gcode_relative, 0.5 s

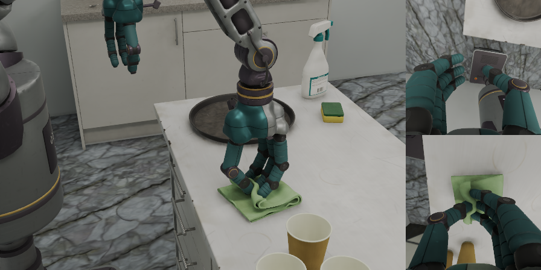R 663 -304 52, 1 0 -100, 98 21 1, 6, tips 0 -17 231, 37 3 233, 0 17 235, -37 4 233. L 434 292 193, 0 0 -100, 15 -99 0, 52, tips 0 42 232, 37 -39 235, 0 -38 234, -37 -39 235. Camera 294 -1330 783, 20 86 -48, 97 -24 -3

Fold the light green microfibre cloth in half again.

T1 G91 G1 X0.1 Y0.3 Z0.0 A0.0 B0.0 C0.0 S53.9
T1 M100 (thumb) 0.0 -34.4 4.4
T1 M100 (index) 0.0 37.2 2.6
T1 M100 (middle) 0.0 29.1 2.7
T1 M100 (ring) 0.0 27.0 1.8
T2 G91 G1 X-0.1 Y0.2 Z0.0 A0.0 B0.0 C0.0 S51.8
